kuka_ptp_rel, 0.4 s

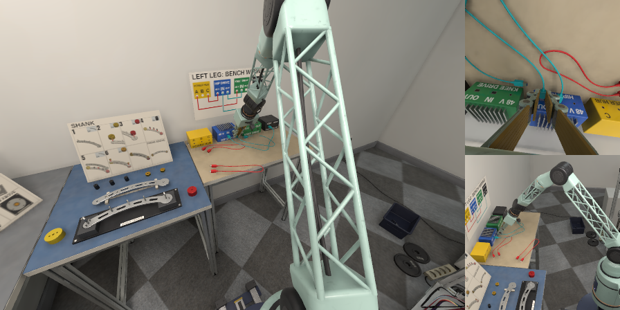R joints 21 40 99 54 14 -70, 960 -283 59, 56 0 -83, 0 100 0, 16. Torso joints 19. Base. Camera 59 173 614, 73 -34 -59, -42 -91 0

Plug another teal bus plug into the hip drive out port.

PTP_REL {A1 -0.27, A2 0.77, A3 -1.71, A4 -3.23, A5 0.44, A6 3.54}
GRIP(0.0)
SET_base({forward -0.3, left 0.0, turn_left -0.03})
